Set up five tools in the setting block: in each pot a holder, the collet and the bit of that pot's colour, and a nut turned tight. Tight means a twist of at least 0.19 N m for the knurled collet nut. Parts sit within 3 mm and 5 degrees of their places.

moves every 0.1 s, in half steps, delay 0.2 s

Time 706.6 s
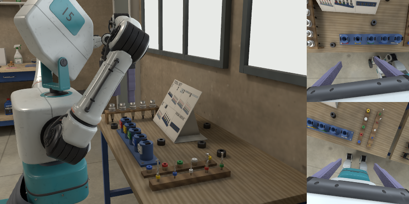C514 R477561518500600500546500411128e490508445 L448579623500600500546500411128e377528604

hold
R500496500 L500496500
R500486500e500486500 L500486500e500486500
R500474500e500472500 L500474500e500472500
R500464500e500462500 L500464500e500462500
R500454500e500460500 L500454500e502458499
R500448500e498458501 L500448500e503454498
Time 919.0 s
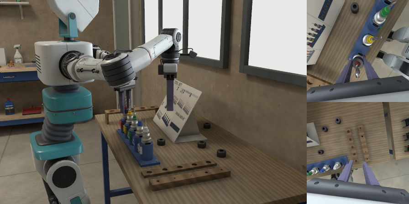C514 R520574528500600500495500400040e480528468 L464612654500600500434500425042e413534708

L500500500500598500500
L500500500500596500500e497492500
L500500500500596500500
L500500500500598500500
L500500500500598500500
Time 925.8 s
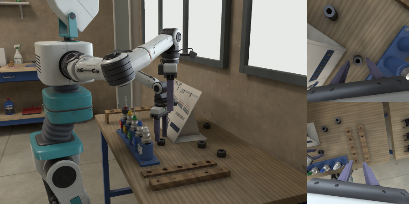C514 R520574528500600500495500400040e480528468 L513638612500600500449500414064e454548653

L500512500
hold
L500502500
hold
L500500500500500500460
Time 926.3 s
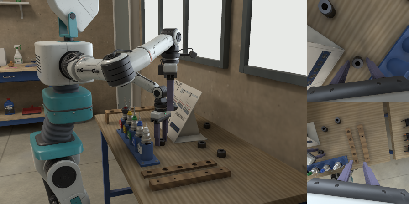C514 R520574528500600500495500400040e480528468 L513643612500600500449500414064e453552651

L500498500500500500460
L500498500500500500460
L500500500500500500460
L500500500500500500460
L500500500500500500490
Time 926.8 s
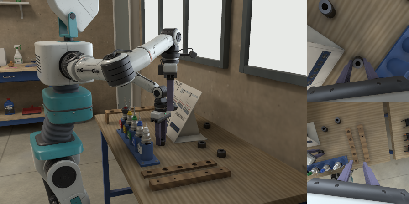C514 R520574528500600500495500400040e480528468 L513643612500600500449500414042e453552651

L500500500500500500490
L500500500500500500490
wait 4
L500470500
L499438501500494500500e505456521
L493412505500462500500
L486400506499428501500
L479396508499414501500
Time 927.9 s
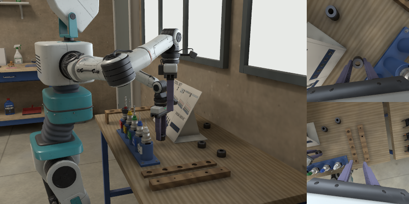C514 R520574528500600500495500400040e480528468 L512634612500600500454501411042e454547654

L469398513499412501500
L461402519499412501500e484436547
L453406522500412503500e477436549
L443412527500412503500e471436549
L435420530499410501500
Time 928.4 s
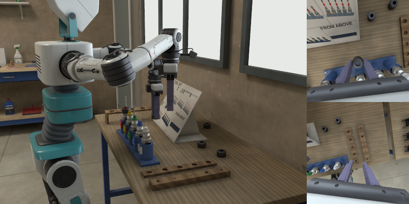C514 R520574528500600500495500400040e480528468 L504606616501600500533500406042e451530666

L431424531499410501500
L425428534500412503500
L422436537500412503500e447446549
L422444537499414501500
L431472531499422501500
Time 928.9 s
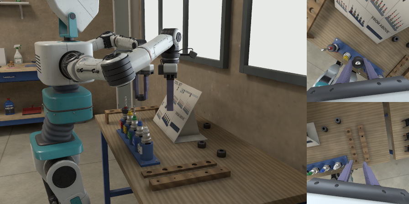C514 R520574528500600500495500400040e480528468 L486585625501600500593499463042e440514682

L446500524500436503500
L471518514500464503500
L490522505
L497516500
L500504500500500500500
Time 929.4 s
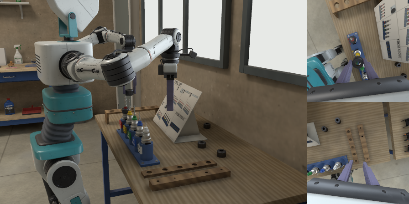C514 R520574528500600500495500400040e480528468 L472582631500600500598500517042e428507692

hold
hold
hold
L501528499
L501558499
L500568500
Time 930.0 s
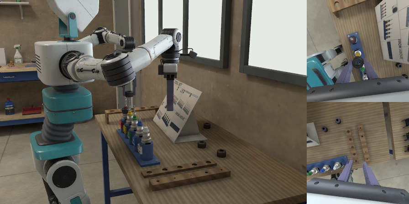C514 R520574528500600500495500400040e480528468 L472584631500600500598500517042e429508692

L501566501e510526501
L500566500e511522497
L500562500e511526497
L500550500e508528500
L499536501
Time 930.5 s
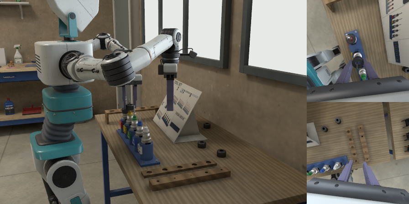C514 R520574528500600500495500400040e480528468 L472603631500600500598500517042e432516692

L500524500
L500516500
L500508500
hold
hold
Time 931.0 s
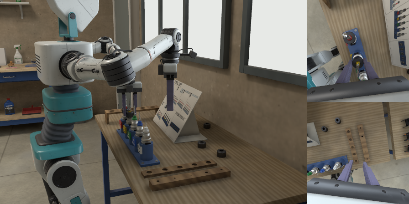C514 R520574528500600500495500400040e480528468 L472611631500600500599500517042e434521692

L501502501500544500500
L501502501500590500500
L501502501500606500500e500502500
L501502501500608500500
L500502500500608500500
L500502500500608500500e501502499
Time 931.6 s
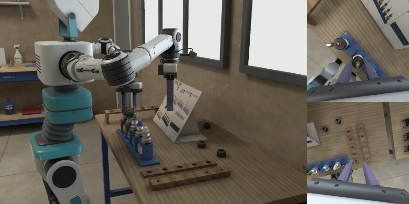C514 R520574528500600500495500400040e480528468 L472611631500600500593500464042e433522692

L500502500500608500500
L500502500500608500500
L500502500500608500500e501502499
L500502500500606500500
L501502499500606500500
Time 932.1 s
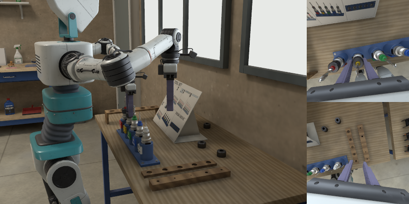C514 R520574528500600500495500400040e480528468 L472611631500600500518500402042e433524693

L501502499500608500500
L500502500500608500500e501502499
L500502500500606500500
L500502500500606500500
L500502500500608500500e501502499
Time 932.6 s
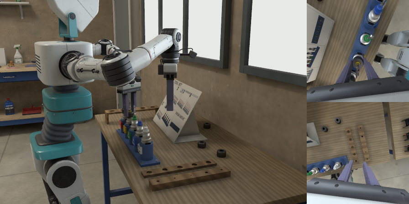C514 R520574528500600500495500400040e480528468 L472611631500600500425500434042e433525693

L501502499500608500500
L500502500500606500500
L500502500500606500500e500502500
L500502500500606500500
L500502500500606500500
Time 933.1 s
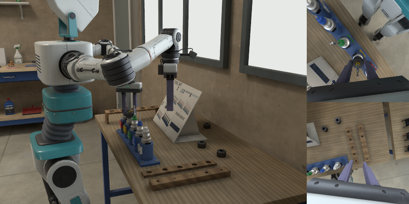C514 R520574528500600500495500400040e480528468 L472611631500600500404500530042e433526693

L500502500500606500500e501502499
L500502500500606500500
L500502500500608500500
L500502500500608500500e501500499
L500502500500606500500
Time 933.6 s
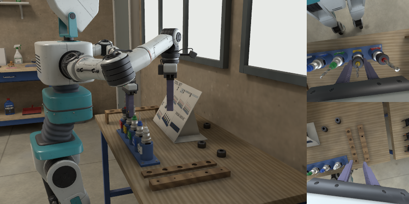C514 R520574528500600500495500400040e480528468 L472611631500600500475500597042e433526693

L500502500500606500500
L500504500500600500512e501502499
L500504500500562500500
hold
hold
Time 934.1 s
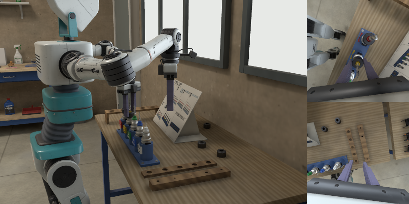C514 R520574528500600500495500400040e480528468 L472611631500600500569500573042e433526693

hold
hold
L500498500500492500500
L500498500500454500500
L500500500500412500500
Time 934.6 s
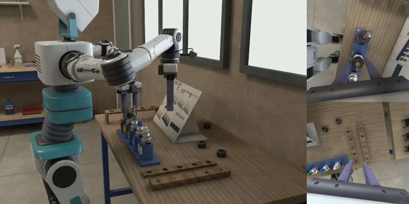C514 R520574528500600500495500400040e480528468 L472612631500600500575500566054e433527693

L500500500500394500500e500498500
L500500500500392500500
L500500500500392500500e503494494
L500500500500392500500
L500500500500392500500
